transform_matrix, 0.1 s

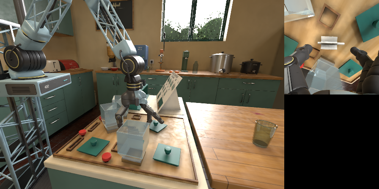R 657 -233 83, 3 0 -100, 98 20 3, 108, tips 0 -67 176, 30 125 157, 0 65 178, -30 125 157. Base. Camera 651 -780 394, 7 96 -28, 100 -7 1
matrix: -0.203 0.979 0.027 0.657 0.979 0.203 0.000 -0.233 -0.005 0.027 -1.000 0.083; gripper: 0.108; thumb: 0.000 -0.067 0.176; index: 0.030 0.125 0.157; middle: 0.000 0.065 0.178; ring: -0.030 0.125 0.157
base: 0.000 0.000 0.000

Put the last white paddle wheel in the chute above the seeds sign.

matrix: -0.204 0.979 0.028 0.656 0.979 0.204 0.000 -0.232 -0.006 0.027 -1.000 0.075; gripper: 0.109; thumb: 0.000 -0.066 0.176; index: 0.030 0.124 0.158; ring: -0.030 0.125 0.156
